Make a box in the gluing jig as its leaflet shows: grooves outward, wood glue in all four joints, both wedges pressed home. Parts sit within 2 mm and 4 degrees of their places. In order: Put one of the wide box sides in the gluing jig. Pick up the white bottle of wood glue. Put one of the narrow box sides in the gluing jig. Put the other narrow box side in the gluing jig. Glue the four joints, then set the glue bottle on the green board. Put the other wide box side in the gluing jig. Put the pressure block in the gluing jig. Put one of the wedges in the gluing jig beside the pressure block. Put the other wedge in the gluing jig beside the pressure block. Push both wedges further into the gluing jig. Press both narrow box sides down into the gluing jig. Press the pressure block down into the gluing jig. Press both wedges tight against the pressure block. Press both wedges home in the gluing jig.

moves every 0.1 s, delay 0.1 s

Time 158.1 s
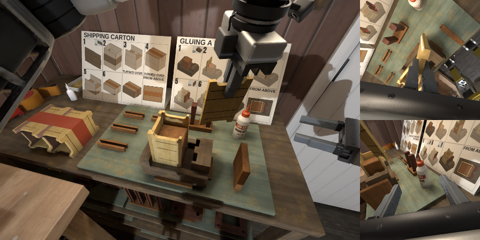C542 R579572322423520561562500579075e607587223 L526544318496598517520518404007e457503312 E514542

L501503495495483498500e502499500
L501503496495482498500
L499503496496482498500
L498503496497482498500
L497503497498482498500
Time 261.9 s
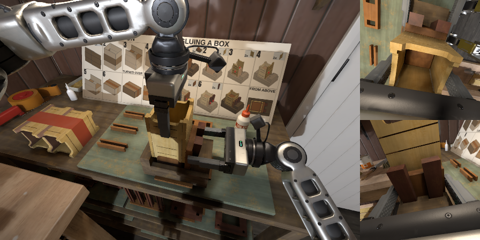C542 R509580314403508523523499597087e582600236 L496563317499600500477500403087e425519313 E514542

hold
hold
hold
hold
hold
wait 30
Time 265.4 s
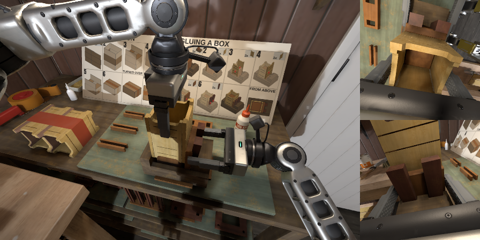C542 R509580314403509523523499597087e582600236 L496563317499600500477500403087e425519313 E514542

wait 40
R502505500
R502503500
R502501500
R502499500
R503497500
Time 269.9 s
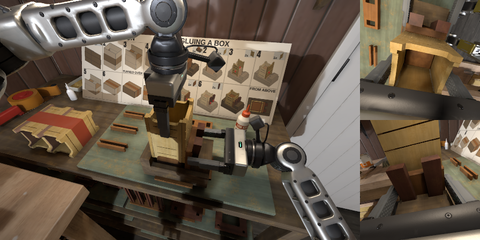C542 R509581313403509523523499597087e582600236 L496563317500600500477500403087e425519313 E514542

R503496500
hold
R504496499500500501500
hold
R504496499500500502500
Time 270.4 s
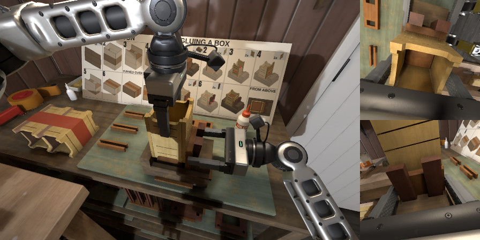C542 R509580313403510523523500597087e582599236 L496562317500600499477499403087e425519313 E514542

hold
hold
R504497499
hold
hold
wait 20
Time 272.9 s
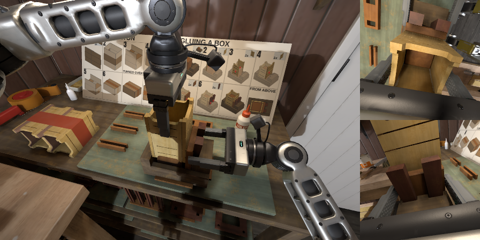C542 R509580313403510523523500597087e582599236 L496562317501600500477500403087e425519313 E514542

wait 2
R504500500
R503502500
R502503500500500500500
R501505500499500499500
R501507500499500498500
R501509500499500498500
R501511500499500497500
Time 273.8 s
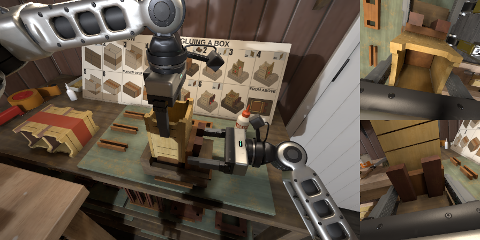C542 R509580314403510523523500597087e582599236 L496563317501600500477500403087e425519313 E514542

R501512500
R501513500
R501514500
hold
hold
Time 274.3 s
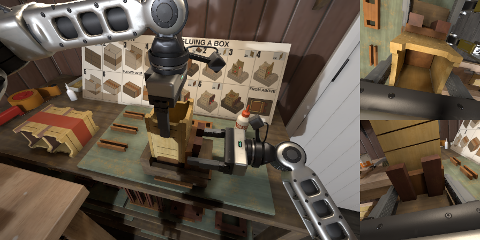C542 R509581314403510523523499597087e582599236 L496563317499600500477500403087e425519313 E514542

hold
hold
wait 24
R501513500
R502514500
R502515500
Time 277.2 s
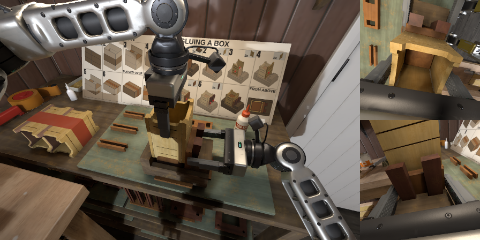C542 R509581314403510523523499597087e582599236 L496563317499600500477500403087e425519313 E514542

R502517500
R502518500
R502519500
R502519500
hold
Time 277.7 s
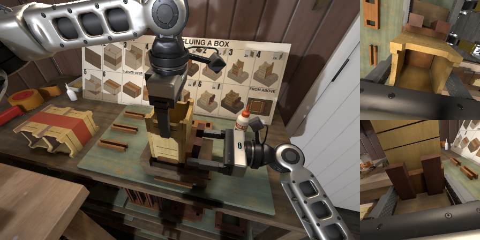C542 R509582314403508523523499597087e581600236 L496563317499600500477500403087e425519313 E514542

hold
hold
hold
hold
hold
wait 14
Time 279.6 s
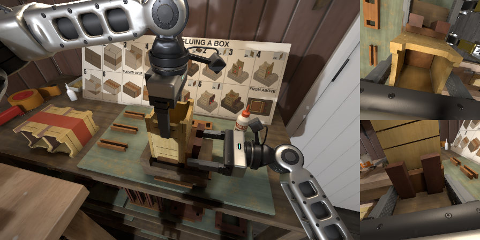C542 R509582314403508523523499597087e581600235 L496563317499600501477500403087e425519313 E514542

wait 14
R502515500
R502512500
R502508500
R502503500
R501500500
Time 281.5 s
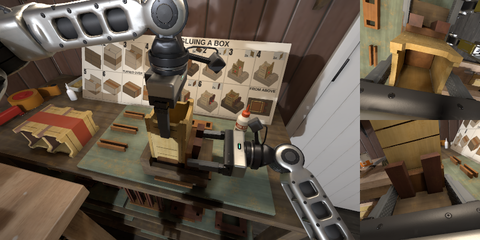C542 R509582314403509523523499597087e582600235 L496563317499600500477500403087e425519313 E514542

R501499500
hold
hold
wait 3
R501500499500500499514
R501499499500500499508
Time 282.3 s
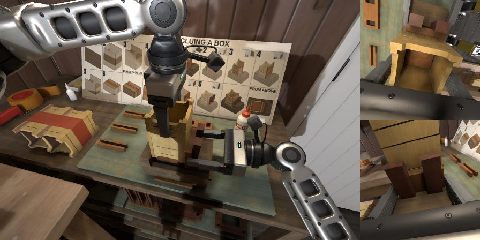C542 R509582313403512523523500597087e583599236 L496563317500600500477500403087e425519313 E514542

R502497500499500498500
R501497500499500497500
R500497500499500496500
R500497499499500496500
hold
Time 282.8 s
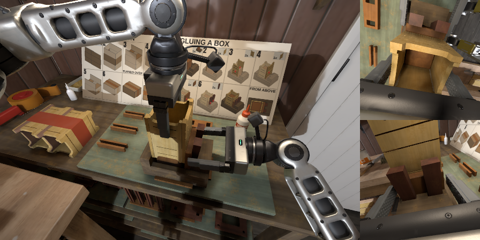C542 R509581314404516523523500597095e584598238 L496563317500600500477500403087e425519313 E514542

hold
R500500500
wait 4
R500500500500500500460
R500500500500500500460
R500500500500500500460
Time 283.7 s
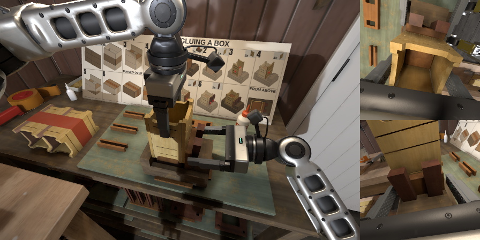C542 R509580314404518523523500597095e585598238 L496563317500600500477500403087e425519313 E514542

R500500500500501500490
R500500500500501500490
R500500500500500500490
hold
R500502500
R500504500
R500507500
R500510500
R500512500
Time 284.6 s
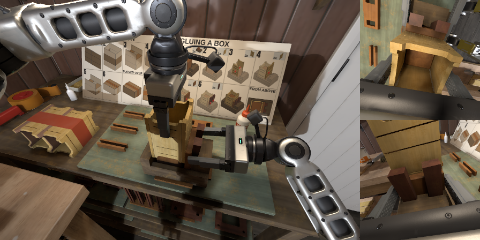C542 R509580314404518523523500597087e585598238 L496563317500600500477500403087e425519313 E514542

R500515500
R500517500
R500518500
R500518500
R500518500
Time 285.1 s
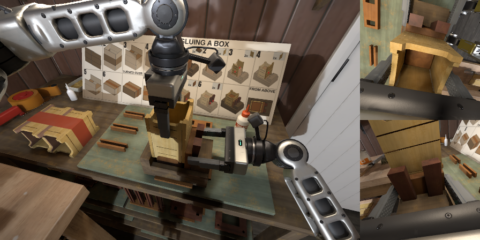C542 R509581314404514523523499597087e584598237 L496563317499600500477500403087e425519313 E514542

hold
hold
hold
hold
hold
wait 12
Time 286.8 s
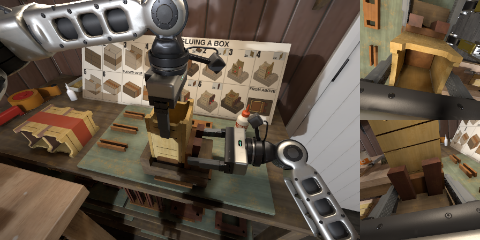C542 R509581314404514523523499597087e583599237 L496563317499600501477500403087e425519313 E514542

hold
hold
hold
hold
hold
hold
hold
hold
hold
hold
hold
hold
R500517500
R500518500
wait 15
R500514500
R501509499
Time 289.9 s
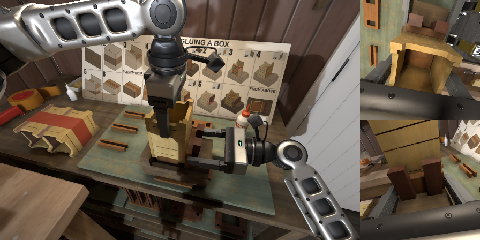C542 R509581314404514523523500597087e583599237 L496563317500600500477500403087e425519313 E514542

R500505499
R500502500
R500501500
hold
R500501499
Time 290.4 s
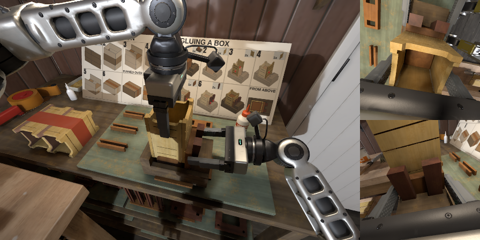C542 R509581314404517523523500597087e584598238 L496563317500600500477500403087e425519313 E514542

hold
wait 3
R500501499500500499516
hold
hold
hold
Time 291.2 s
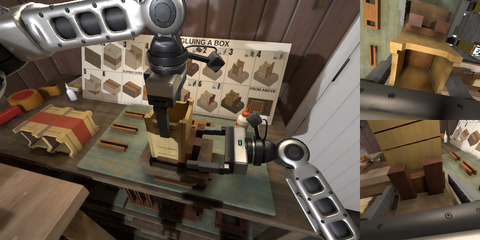C542 R509581313404518523523500597103e584598237 L496563317500600500477500403087e425519313 E514542

R501500500
R506498499 L500499500
R512497497 L500501500
R519496495 L500503500
R525495494 L500506500
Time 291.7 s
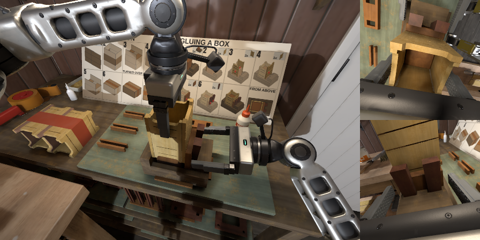C542 R512580313404518523523500597103e586597237 L496563317500600500477500403087e425519313 E514542

R530494493 L500510500
R533494492 L500514500
R534494492 L500518500
R533494493e513495488 L500521500
R530495494 L500524500
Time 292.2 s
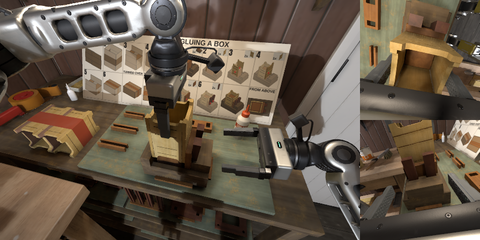C542 R530577309404518523524499597103e595594231 L496564318500600500477501403088e425520314 E514542

R526497496 L500525501
R519498497 L499523501
R513499498 L499523500
hold
R502501502 L499518501
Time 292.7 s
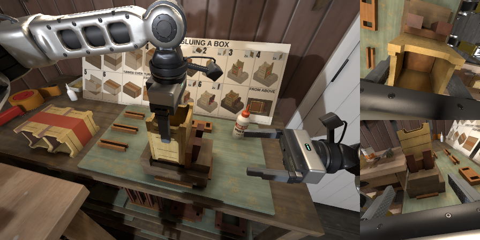C542 R541575306404518523523499597103e600592227 L496568317500600500477500403088e424522314 E514542

hold
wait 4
R500501503
hold
hold
hold
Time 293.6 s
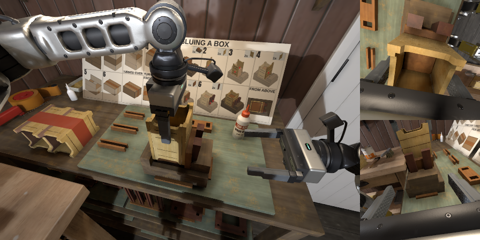C542 R541576306404518523523500597103e600592227 L496568317500600500477500403087e424522314 E514542

hold
hold
hold
hold
hold
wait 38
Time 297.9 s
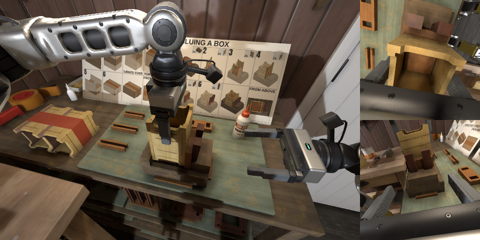C542 R541576306404518523523500597103e600592227 L496569317501600500477500403087e424522314 E514542

hold
hold
L499509500
L499505500
L499501500
L499498500
L499497500
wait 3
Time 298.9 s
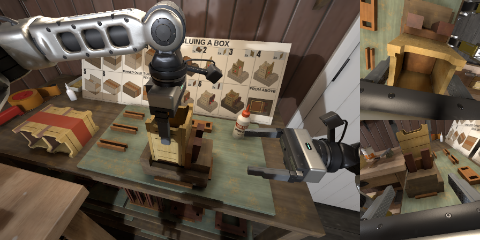C542 R541575306404518523523500597103e600592226 L496569317501600500477500403087e424522313 E514542

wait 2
L499497500500500501514
L499496500500500501510
L500496499
L500494500
L500489500
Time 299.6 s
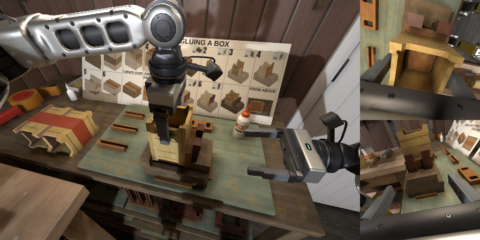C542 R541576306404518523523500597103e600592226 L496567317500600500477500403097e424521313 E514542

L500486499
L500484500
L500484500
L500485500
L500491500
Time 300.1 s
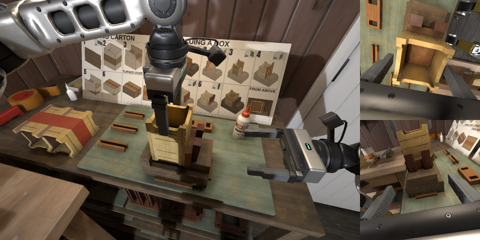C542 R541576306404518523523500597103e600592226 L496559317500600500477500403097e425518313 E514542

hold
hold
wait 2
L500500500500500500476
L500499500
hold
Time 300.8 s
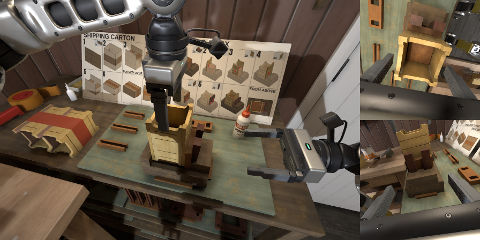C542 R541576306404518523523500597103e600592226 L496557317500600500477500403097e426517313 E514542

hold
hold
L500501500
hold
L500501500
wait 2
L500502500
L500503500
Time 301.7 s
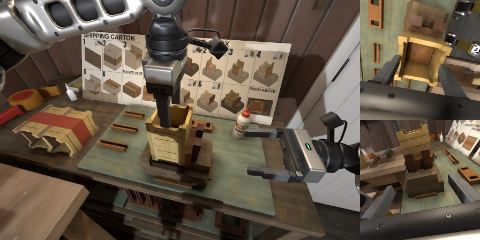C542 R541576306404518523523500597103e600592226 L496557317500600500477500403073e426517313 E514542

L500504499
L500504499e499499499
L500505500
L500506500
L500509500
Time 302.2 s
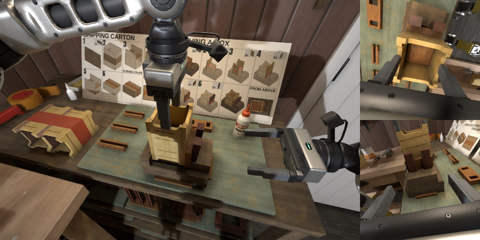C542 R541575306404518523523500597103e600592227 L496558317500600500477500403073e425517313 E514542

L500512500
L500514501
L500517501
L499520501
L499523501
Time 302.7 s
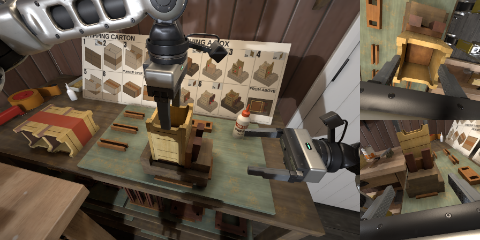C542 R541575306404518523523499597103e600592227 L496558317500600500477500403073e425517313 E514542

L499525501
L499526502
L499527502
hold
R500500503
hold
R499500503499500500460 L500525501
R496500506499500500460 L500522501
